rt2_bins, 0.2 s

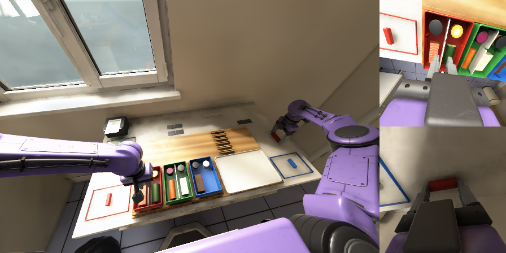R 498 -651 26, 0 0 -100, 100 -2 0, 71. L 337 120 113, 0 0 -100, 0 -100 0, 20. Base. Camera 128 -17 635, 67 -14 -73, -21 -98 0

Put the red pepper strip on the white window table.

0 128 128 128 128 128 128 24 128 128 117 128 128 126 201 128 128 128
